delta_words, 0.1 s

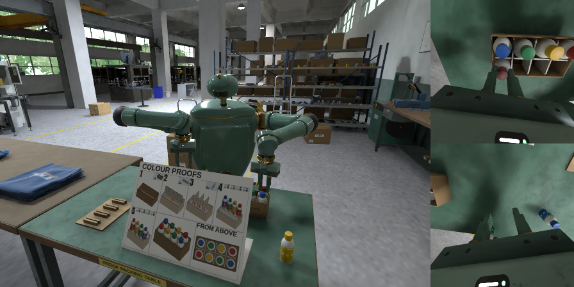R -146 412 939, 0 100 0, -100 0 -6, 45. L 200 479 848, 0 100 0, -86 0 52, 22. Base. Camera 1432, 0 31 95, 100 1 0

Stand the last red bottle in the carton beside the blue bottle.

R right 0 L down 1 tipaway 0 open 14
